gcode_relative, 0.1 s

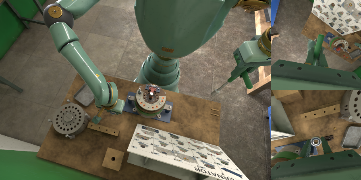R 507 -173 882, 1 0 -100, 0 -100 0, 34. L 359 219 1172, 0 0 -100, 34 -94 0, 14. Base. Camera 675 -20 1574, -40 -11 -91, -28 96 0

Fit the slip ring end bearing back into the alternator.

T1 G91 G1 X-6.1 Y9.4 Z19.3 A0.0 B0.0 C0.0 S25.7
T2 G91 G1 X0.0 Y0.0 Z0.0 A0.0 B0.0 C0.0 S0.0
